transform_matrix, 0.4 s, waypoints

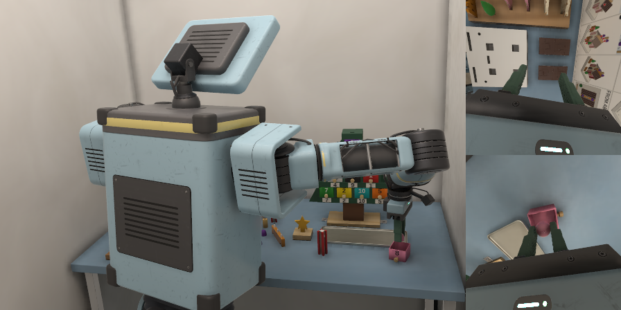R 449 -399 71, 0 0 -100, -100 -5 0, 26. L 346 234 193, -5 31 -95, 99 14 -1, 62. Base. Camera -931 -794 765, 78 55 -28, 56 -83 -8
right matrix: 0.045 -0.999 0.005 0.449 -0.999 -0.045 0.001 -0.399 -0.001 -0.005 -1.000 0.071; gripper: 0.026
left matrix: -0.127 0.991 -0.049 0.346 0.942 0.136 0.308 0.234 0.312 -0.007 -0.950 0.193; gripper: 0.062
base: 0.000 0.000 0.000

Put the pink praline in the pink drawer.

right matrix: 0.040 -0.999 0.003 0.447 -0.999 -0.040 0.001 -0.400 -0.001 -0.003 -1.000 0.059; gripper: 0.023
left matrix: -0.127 0.991 -0.050 0.346 0.942 0.136 0.308 0.234 0.312 -0.008 -0.950 0.192
